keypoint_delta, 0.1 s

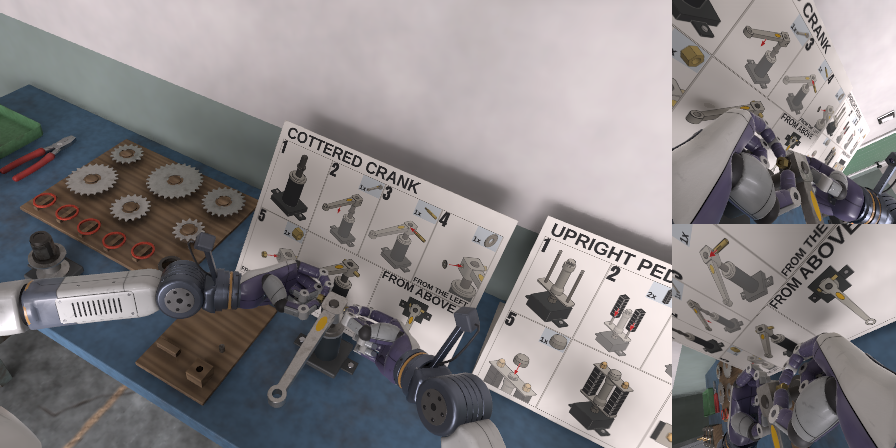R 79 650 478, -88 0 47, 36 64 68, 0, tips 19 35 107, 20 55 108, 6 45 62, -10 43 56, -22 42 51. L 52 649 491, 86 2 -51, -51 -10 -85, 8, tips 18 -30 107, 18 -60 108, 7 -45 63, -10 -42 56, -22 -42 51. Base. Camera 775, 7 70 71, 99 -10 0

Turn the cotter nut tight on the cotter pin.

R500499499t501505498i500493496m500500501r500499500l501500500 L499500500504498505499503497t500499499i500499499m500500501r500500501l501501501 B500500500
